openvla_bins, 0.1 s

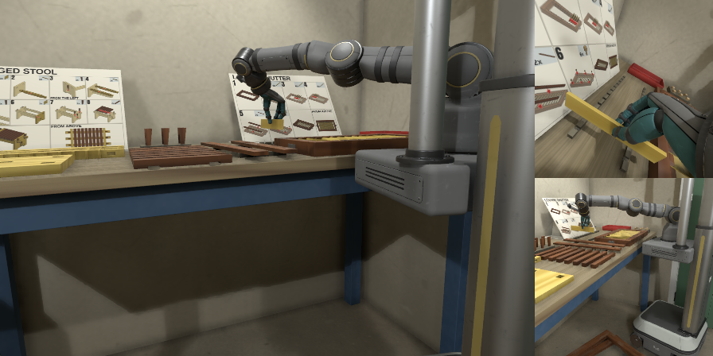R 17 -189 1155, -7 88 47, 93 -11 34, 2, tips 13 32 105, 18 47 105, 4 47 105. Base. Camera 893, -2 -99 -17

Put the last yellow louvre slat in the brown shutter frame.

128 128 128 128 128 128 0 128 128 128 128 128 128 128 128 128 128 128 128
